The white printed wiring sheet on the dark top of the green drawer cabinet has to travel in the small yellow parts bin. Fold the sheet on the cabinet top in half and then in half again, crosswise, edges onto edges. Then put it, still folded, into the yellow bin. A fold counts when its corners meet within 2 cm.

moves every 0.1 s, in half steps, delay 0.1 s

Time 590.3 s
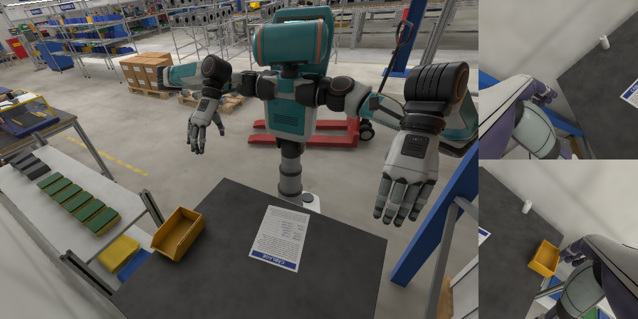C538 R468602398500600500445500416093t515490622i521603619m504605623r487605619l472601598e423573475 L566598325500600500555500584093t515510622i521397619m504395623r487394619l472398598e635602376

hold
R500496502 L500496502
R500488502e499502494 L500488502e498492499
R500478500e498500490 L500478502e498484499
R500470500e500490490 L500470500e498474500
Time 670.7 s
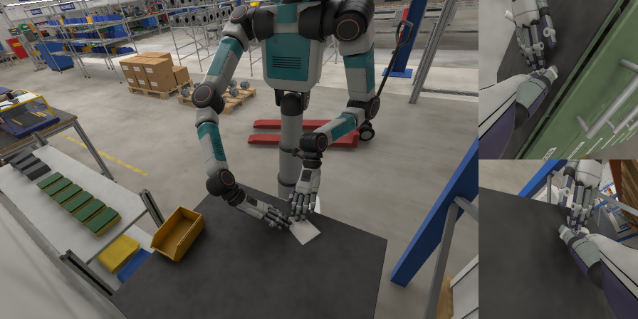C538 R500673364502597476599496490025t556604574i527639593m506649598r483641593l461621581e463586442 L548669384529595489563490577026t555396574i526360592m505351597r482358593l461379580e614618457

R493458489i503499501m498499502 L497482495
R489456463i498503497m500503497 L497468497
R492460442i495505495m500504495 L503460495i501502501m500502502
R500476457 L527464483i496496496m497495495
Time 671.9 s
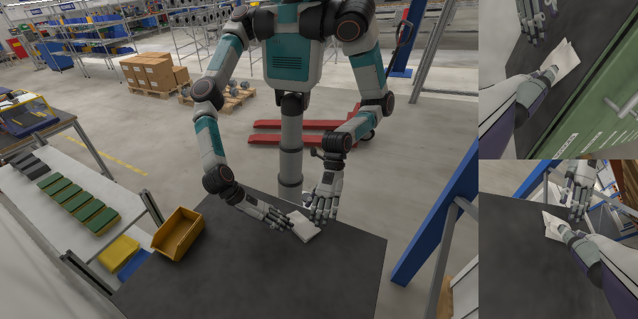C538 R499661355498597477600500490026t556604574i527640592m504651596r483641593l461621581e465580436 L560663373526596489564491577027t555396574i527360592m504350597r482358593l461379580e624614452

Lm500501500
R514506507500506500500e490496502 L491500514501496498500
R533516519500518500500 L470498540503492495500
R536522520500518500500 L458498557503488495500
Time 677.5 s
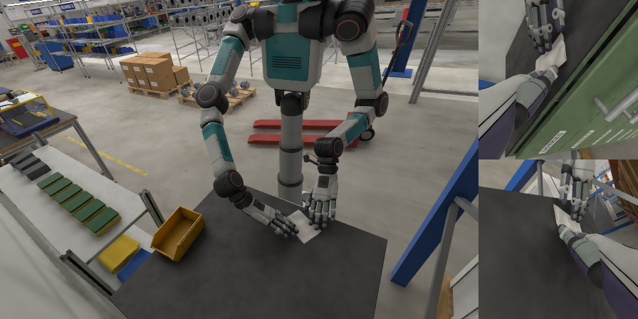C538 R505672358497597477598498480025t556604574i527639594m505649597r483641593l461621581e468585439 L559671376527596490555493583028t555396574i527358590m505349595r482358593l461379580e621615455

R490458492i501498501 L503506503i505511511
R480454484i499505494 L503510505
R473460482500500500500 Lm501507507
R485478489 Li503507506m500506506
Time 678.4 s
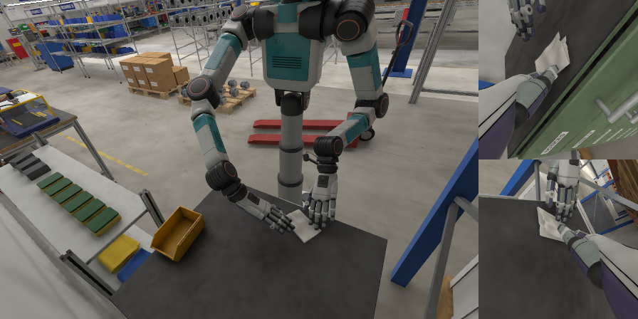C538 R500661355496597477598500480026t556604574i527640593m504649597r483641593l461621581e462579438 L559669376528596492555491583024t555396574i528362595m506353599r482358593l461379580e620615454

Rt522462524i498483517m501485514r501472520l500489510 Li503504504
Rt508434540i498475521m502474520r504425521l506457522
Rt472415542i498475517m502464519r507404492l516426508 Li503504504m499502503
Rt443424526m501471512r507423470l519429484 Li503504504m499502503
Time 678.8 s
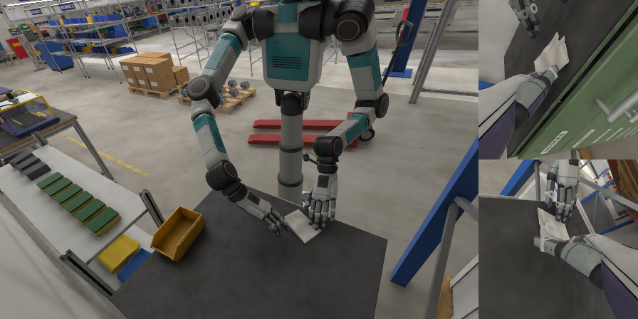C538 R501661355496597477598500480053t574556606i525620611m506630614r485590618l465595599e462579438 L559669376528596492555491583025t555396574i527361593m505352599r482358593l461379580e621615454

Rt452450509i499488506m500481506l508453471 Lm499502503
Rt470476499m500492502l508484479 Li503504504m499502503
Rt488488497r501496492l506496490 Li503504504m499502502
R503494503498504499500t494497498i500496502m500497500r500498493l503499495 L507510503507504494500m499503502
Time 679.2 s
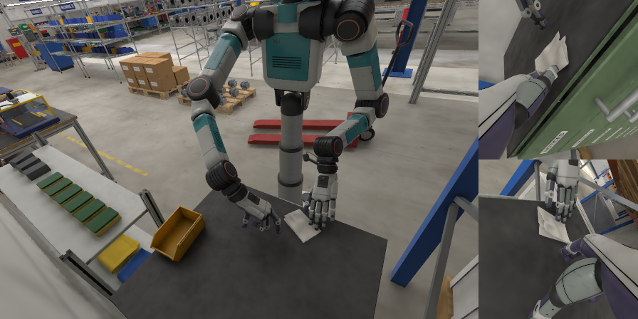C538 R501661355496597477598500480093t519494624i524605619m506605623r491533585l479534574e462579438 L559669376529595492555490583026t555396574i527360593m505351598r482358593l461379580e621615454

R517472519492514492500t498503498i500494502m500494500r500498494e447480527 L515510501507516494500
R529460534484524485500t499508499i500492503m500491500 L520510499507526494500i503504504m499503502
R533470544481528482500t500510500i500491503m500490500 L523508501507532494500i504504505
R532486540484526483500t500510500i500490502m500489500 L521508501507530494500m500503504
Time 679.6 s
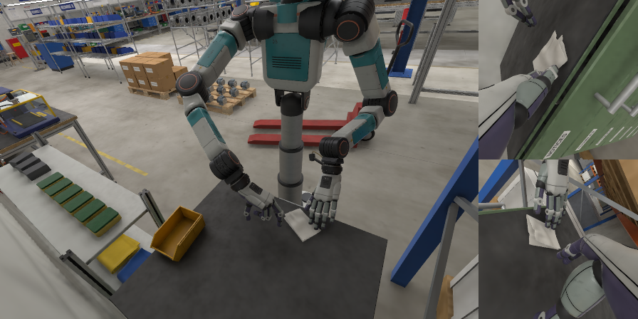C538 R505655360499595469594491468085t515497622i524597621m506598623r491531578l481533570e452575443 L562670375528595488566490574026t555396574i526359591m504351597r482358593l461379580e626613451

R524494525489518488500t500511500i500490502m500489500 L516508500507522494500
R524496515493510489500t500510500i500489501m500489500e493468487 L512508499505514495500i504505506
R528500514496506491500t500508500i500489500m500489500e514434454 L508510500505510497500m500503503
R514498515494508493500t500506500i500491500m500489500e526408434 L509510502505510495500
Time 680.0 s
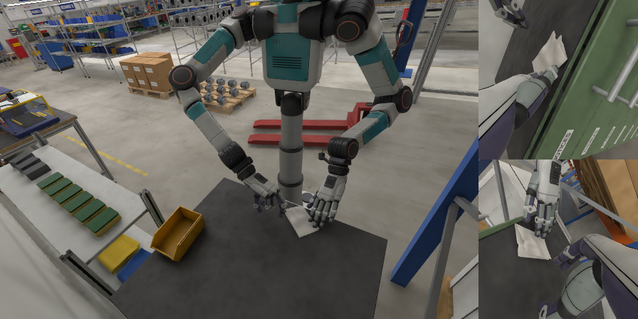C538 R511654365504592462588479457059t515510622i524584623m506584623r491531578l481533570e446569445 L564669374526595485576489564027t555396574i526359592m503351597r482358593l461379580e634608445

R503496514495510495500t500505500i500492500m500494500e522430454 L511508502505512495500m501502503
R506498515495512495500t500506500i500497500m500494500e513472478 L511508502505514495500
R519500528489518488500t500507500i500496500e500500500 L512508499505522495500
R529496536484524485500t500500499i500496499m500496499l501500500e490526517 L514508497505528495500
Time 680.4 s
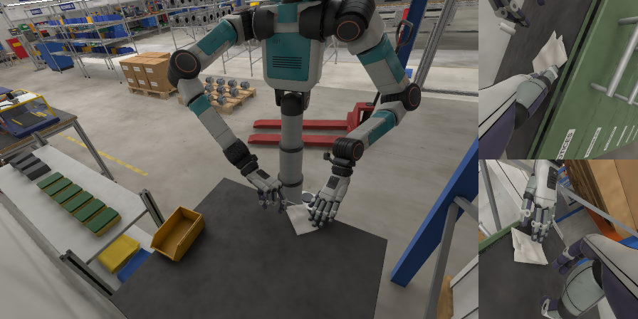C538 R513653368505590456583472452043t515517622i524575623m506575623r491531578l481533570e450555436 L565669373524595482582489556027t555396574i526359591m504350597r482358593l461379580e638605442

R536498539484526483500t501510498i499491499m500492498r500499496l501499498e485552532 L515508492504532493500
R538496538482528484500t500499500i500499500m500500499r500500499l501500501e484572545 L515508492503534493500i505505505m501503503
R534496541482528484500t499501500i500502500m500502500e485588559 L513508493503534495500
R534496541481528482500t499499501m500504501e494596569 L513508493505530495500i505506506m501503503
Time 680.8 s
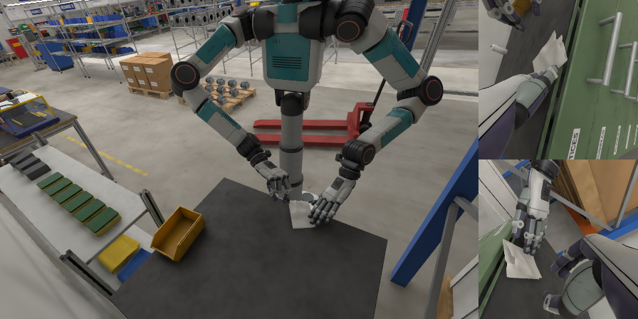C538 R522652378505582443565453439035t515521622i523571623m506571622r491531578l482532570e446570446 L567669370519595476594490532026t555396574i527360592m504351597r482358593l461379580e647595429

R536496539481528482500e507600572 L509508496504518493500
R538498538481526482500t500501500e520594565 L506508501503506493500m501502503
R538496538481526482500 L505508505
R538494538481528482500
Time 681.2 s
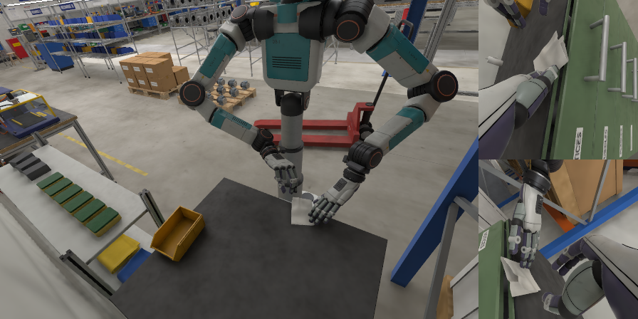C538 R530651386503573431543437435036t515522622i523573623m506573623r491531578l482532570e450590459 L568669369517595475596489525026t555396574i527360592m505350597r482358593l461379580e649591424

R540496538481528482500 Li504505505
R538500538482528484500 Li503505505
R536506532482528484500
R532516523481528482500 Lm500502503
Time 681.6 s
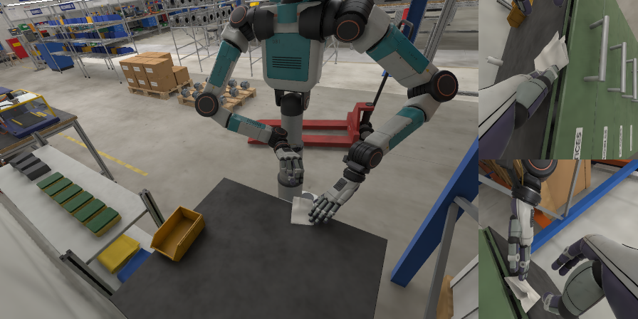C538 R537650394497564423523426437036t515522622i523573623m506573623r491531578l482532570e458601466 L568669369517595475596489525026t555396574i527360592m505350597r482358593l461379580e649591424

R527534508481526482500e582558534
R519554495482526484500e594552531 Lm499502502
R516564490484528483500e605542518 Lm499501501
R514558490484526485500e602530507
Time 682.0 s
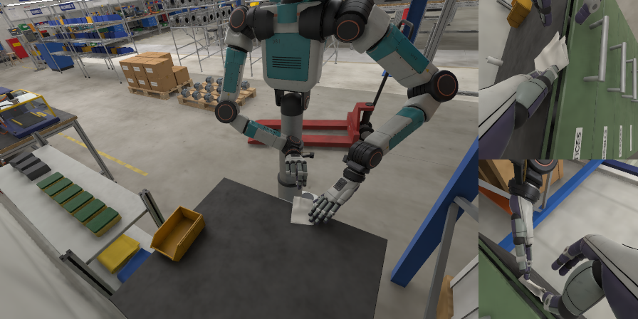C538 R541659395488554417500416446036t515522622i523573623m506573623r491531578l482532570e476614473 L568669369517595475596489525026t555396574i527360592m505350597r482358593l461379580e649591424

R509532494490514492500
R501510498 Li503504505m499501500
Lm499501501
R498500500502500500500 Lm499502501
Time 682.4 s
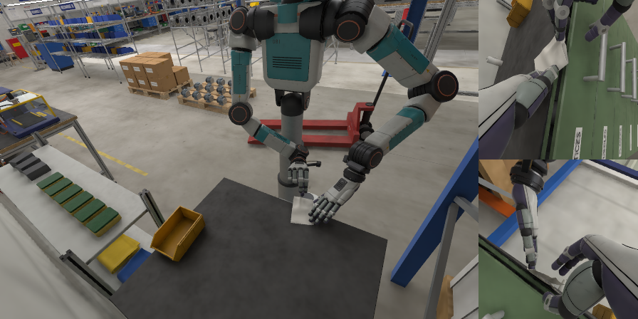C538 R543665393483549415490413452036t515522622i523573623m506573623r491531578l482532570e490618474 L568669369517595475596489525027t555396574i527360592m505350596r482358593l461379580e649591424

hold
Lm500503502
Li503505506
hold
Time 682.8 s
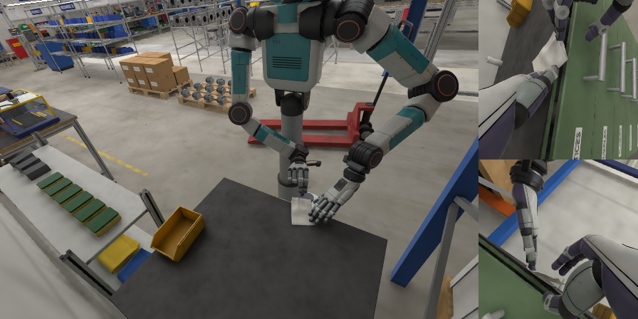C538 R543665393483550415490413451036t515522622i523573623m506573623r491531578l482532570e490618474 L568669369517595475596489525026t555396574i527359592m504351596r482358593l461379580e649591424

hold
R499500496 L504508501503502493500i503504505m501502502
R495500479 L509508494503514493500i503504504
R492502459 L513508487501522494500m501501503
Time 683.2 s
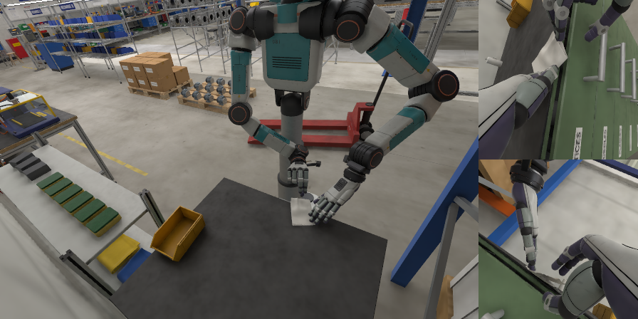C538 R542665393483550415490413451036t515522622i523573623m506573623r491531578l482532570e490618474 L568669369517596475597489523026t555396574i527360592m503352597r482358593l461379580e649591424

R490502449 L512508489501516494500i503504504
R491502455 Li502504504
R494504475 Lm501502503
R498504492 Li502505504
